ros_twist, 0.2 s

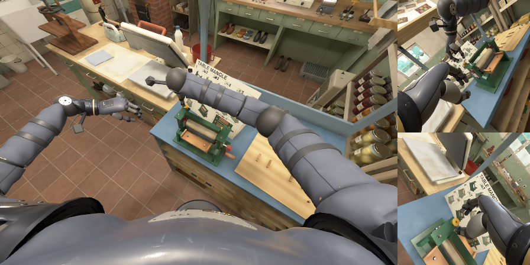R 588 99 262, 1 -1 -100, 100 -6 1, 36, tips 15 21 124, 24 72 125, 6 73 125, -10 41 64, -22 40 57. L 481 301 250, 18 -40 -90, -37 82 -43, 20, tips 15 -30 125, 24 -64 126, 7 -64 126, -10 -40 66, -22 -39 59. Base. Camera 118 4 747, 52 3 -85, 6 -100 0

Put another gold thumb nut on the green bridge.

right_twist: {linear: {x: -0.003, y: -0.019, z: 0.004}, angular: {x: 0.00, y: 0.00, z: 0.00}}
right_gripper: {position: 0.036}
right_thumb: {thumb_x: 0.000, thumb_y: 0.000, thumb_z: 0.000}
right_index: {index_x: 0.000, index_y: 0.000, index_z: 0.000}
right_middle: {middle_x: 0.000, middle_y: 0.000, middle_z: 0.000}
right_ring: {ring_x: 0.000, ring_y: 0.000, ring_z: 0.000}
right_little: {little_x: 0.000, little_y: 0.000, little_z: 0.000}
left_twist: {linear: {x: 0.000, y: 0.000, z: 0.000}, angular: {x: 0.00, y: 0.00, z: 0.00}}
left_gripper: {position: 0.020}
left_thumb: {thumb_x: 0.000, thumb_y: 0.000, thumb_z: 0.000}
left_index: {index_x: 0.000, index_y: 0.000, index_z: 0.000}
left_middle: {middle_x: 0.000, middle_y: 0.000, middle_z: 0.000}
left_ring: {ring_x: 0.000, ring_y: 0.000, ring_z: 0.000}
left_little: {little_x: 0.000, little_y: 0.000, little_z: 0.000}
cmd_vel: {linear: {x: 0.000, y: 0.000}, angular: {z: 0.00}}
